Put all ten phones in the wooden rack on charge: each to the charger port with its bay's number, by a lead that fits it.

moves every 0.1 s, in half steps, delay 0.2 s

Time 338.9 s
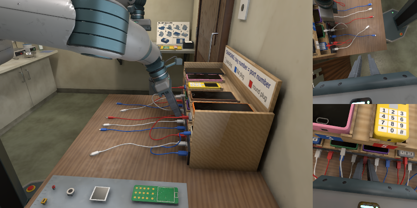C527 R523601419543590497493500400015e473511343 L477557485499598479400500509024e410501549

R500500498500500498500
hold
hold
hold
hold
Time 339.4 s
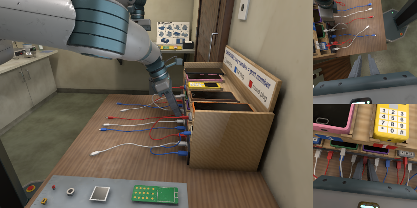C527 R523601419543590497493500400015e473511343 L477557485499598479400500508024e410501549

hold
R500500498502500498500
R498500498
R496500498
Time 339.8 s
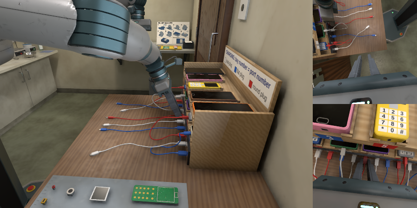C527 R523601419543590497493500400015e473511343 L477557485499598479400500509024e410501549

hold
hold
hold
hold
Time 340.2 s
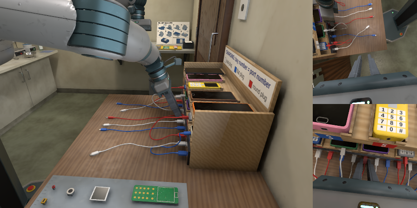C527 R523601419544590498493501400015e473511343 L477557485499598479400500509024e410501549

hold
hold
R496500500500500500515
R496500500500500500509
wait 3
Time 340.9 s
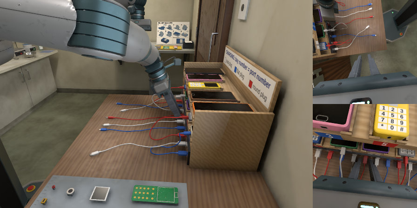C527 R523602419544590498493501400024e473511343 L477557485499598479400500509024e410501549

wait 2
R492476497500500500497
R488454497500502500500
R480438495500512502500
R473438492502526504500
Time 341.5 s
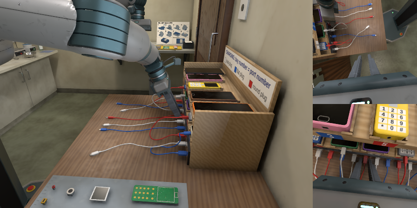C527 R523600419544590498493501400021e473511343 L477557485499598479400500509024e410501549

R465444487502538504500
R459448487502546504500
R455452485502548506500
R451454484504550506500
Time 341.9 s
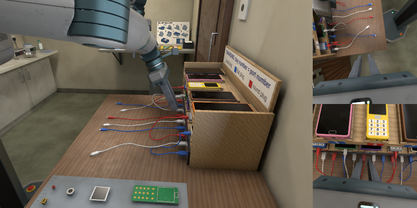C527 R519591418542591493480501402021e474506342 L477557485499598479400500509024e410501549

R449456484504550506500
R447462484502550506500
R445468484502550506500
R443472484502550506500
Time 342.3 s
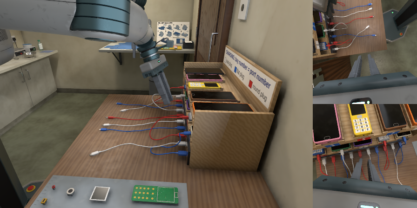C527 R511584416536592484455502411021e474503344 L477557485499598479400500509024e410501549

R443478484502552506500
R445482484502552506500
R445488484502550506500
R447492486504550506500
